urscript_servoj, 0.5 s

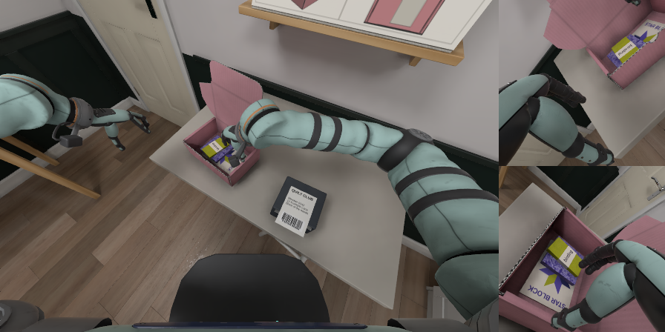R joints 77 34 -61 113 73 -92 78, 473 47 873, 1 1 -100, 77 64 1, 66, tips 13 0 105, 18 78 105, 3 78 105. L joints 38 93 -26 115 109 -58 15, 490 327 909, -1 0 -100, -82 58 1, 70, tips 13 3 104, 17 -78 107, 3 -82 105. Torso joints 176. Base. Head 0 47. Camera 180 2 1275, 51 0 -86, 0 -100 0
servoj([1.3471, 0.5853, -1.0593, 1.9720, 1.2679, -1.6006, 1.3604]) # right
rq_move(46) # right
set_thumb([0.013, 0.000, 0.105]) # right
set_index([0.018, 0.078, 0.105]) # right
set_middle([0.003, 0.078, 0.105]) # right
servoj([0.6559, 1.6278, -0.4506, 2.0116, 1.8984, -1.0119, 0.2558]) # left
rq_move(35) # left
set_thumb([0.013, 0.003, 0.104]) # left
set_index([0.017, -0.078, 0.107]) # left
set_middle([0.003, -0.082, 0.105]) # left
set_torso([0.176])
set_base([0.000, 0.000, 0.0000])
set_head([0.0022, 0.8210])

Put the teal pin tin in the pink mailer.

servoj([1.2215, 0.8993, -1.0106, 2.3424, 1.3267, -1.6201, 1.4336]) # right
set_index([0.018, 0.079, 0.105]) # right
set_middle([0.003, 0.079, 0.105]) # right
servoj([0.6567, 1.6266, -0.4515, 2.0102, 1.8976, -1.0133, 0.2559]) # left
set_thumb([0.013, 0.002, 0.104]) # left
set_index([0.018, -0.082, 0.105]) # left
set_base([0.000, 0.000, -0.0001])
set_head([0.0048, 0.8209])
